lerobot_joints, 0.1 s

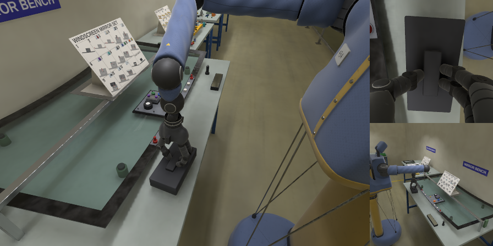R joints 92 17 -112 114 -70 -7 16, 599 30 89, 0 1 -100, -98 19 0, 28, tips 0 -25 176, 15 25 178, -15 26 178. Torso joints 826. Base. Camera 444 540 701, 17 -76 -63, -98 -22 0
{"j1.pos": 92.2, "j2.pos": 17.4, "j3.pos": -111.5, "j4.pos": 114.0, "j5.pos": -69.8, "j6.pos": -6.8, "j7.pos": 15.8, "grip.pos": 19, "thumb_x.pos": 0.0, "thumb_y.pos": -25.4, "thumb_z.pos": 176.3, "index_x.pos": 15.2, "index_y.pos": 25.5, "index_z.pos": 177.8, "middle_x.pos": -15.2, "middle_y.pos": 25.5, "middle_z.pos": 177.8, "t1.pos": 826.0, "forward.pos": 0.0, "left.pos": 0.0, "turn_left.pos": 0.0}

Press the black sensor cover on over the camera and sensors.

{"j1.pos": 95.0, "j2.pos": 19.1, "j3.pos": -110.1, "j4.pos": 115.4, "j5.pos": -71.1, "j6.pos": -3.4, "j7.pos": 15.2, "grip.pos": 9, "thumb_x.pos": 0.0, "thumb_y.pos": -10.5, "thumb_z.pos": 171.4, "index_x.pos": 15.2, "index_y.pos": 13.8, "index_z.pos": 174.0, "middle_x.pos": -15.2, "middle_y.pos": 13.8, "middle_z.pos": 173.9, "t1.pos": 829.6, "forward.pos": -0.1, "left.pos": 0.0, "turn_left.pos": 0.0}
